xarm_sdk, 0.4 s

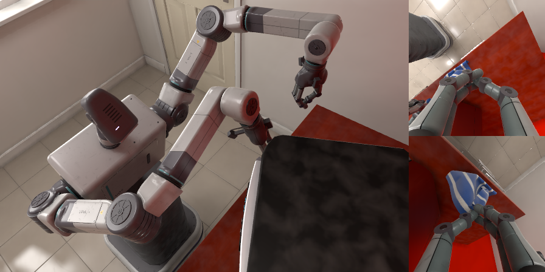R 504 304 1108, 23 30 -93, -69 72 6, 0, tips 0 -7 146, 12 2 147, -12 2 147. L 513 502 1144, -2 -2 -100, 65 76 -3, 0, tips 0 0 142, 12 3 143, -12 2 144. Camera 763 -191 1868, -46 42 -78, 75 65 -9
right.set_servo_cartesian([504.1, 304.0, 1108.0, 176.3, 21.6, -137.5])
right.set_gripper_position(0)
right.move_thumb(0.0, -7.1, 146.0)
right.move_index(11.5, 2.4, 147.1)
right.move_middle(-11.5, 1.9, 147.2)
left.set_servo_cartesian([512.7, 501.6, 1144.1, -178.4, 0.0, 139.3])
left.set_gripper_position(0)
left.move_thumb(0.0, 0.4, 142.5)
left.move_index(11.5, 2.9, 143.4)
left.move_middle(-11.5, 1.7, 144.0)

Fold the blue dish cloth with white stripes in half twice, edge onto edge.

right.set_servo_cartesian([504.2, 304.2, 1108.0, 176.3, 21.6, -137.5])
right.move_thumb(0.0, 20.7, 129.5)
right.move_index(11.5, -19.0, 135.1)
right.move_middle(-11.5, -19.1, 135.3)
left.set_servo_cartesian([512.7, 501.7, 1144.0, -178.4, 0.0, 139.3])
left.set_gripper_position(4)
left.move_thumb(0.0, -10.8, 135.4)
left.move_index(11.5, 11.0, 139.3)
left.move_middle(-11.5, 10.7, 139.0)
